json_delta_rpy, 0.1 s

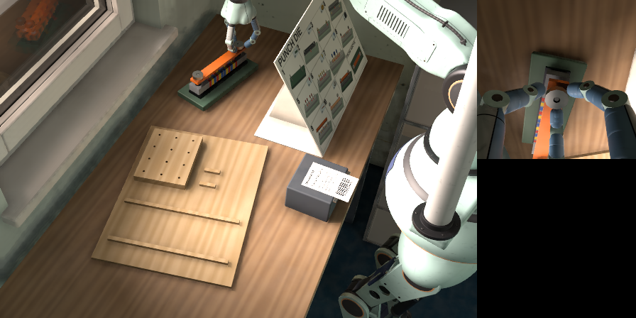R 677 -71 91, -1 0 -100, -96 29 1, 33, tips 0 -24 147, 21 12 146, -21 13 146. Base. Camera -207 958 1149, 43 -50 -75, -75 -66 1

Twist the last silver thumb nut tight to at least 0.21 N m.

{"arm": {"rotation": {"roll": 0.0, "pitch": 0.0, "yaw": -0.6}, "grip": 0.17, "thumb": {"thumb_x": 0.0, "thumb_y": 1.1, "thumb_z": -0.9}, "index": {"index_x": -1.3, "index_y": -0.2, "index_z": -0.8}, "middle": {"middle_x": 1.3, "middle_y": -0.2, "middle_z": -0.8}}}
